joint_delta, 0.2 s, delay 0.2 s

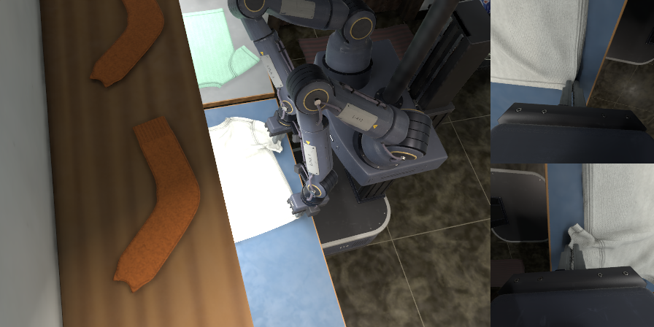R joints 0 71 29 126 -108 50 25, 309 -30 17, 12 2 -99, 98 12 13, 4. L joints -27 67 -47 134 -52 -28 -31, 318 236 17, 13 1 -99, -99 -8 -13, 3. Torso joints 578. Base. Camera 715 683 1450, -17 -41 -90, -96 27 7

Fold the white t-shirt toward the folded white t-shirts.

R502487513502577487449496 L521454520513421557541502
